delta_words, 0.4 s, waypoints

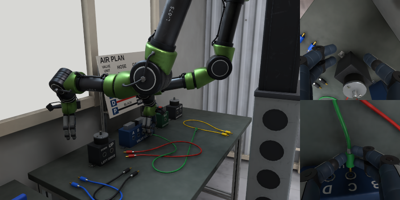R -8 463 1138, -4 100 -9, -49 -10 -87, 7, tips 0 -13 144, 12 10 146, -12 12 146. L -323 371 922, -1 100 1, -15 -1 99, 45, tips 0 32 146, 12 -30 147, -12 -30 147. Base. Camera 516, 0 25 97, 100 2 0

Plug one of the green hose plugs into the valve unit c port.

R left 10 up 1 away 6 tipaway 0 close 7t500523487i500483492m500482492 L right 0 close 1t500500500i500500499m500500499 B500500500
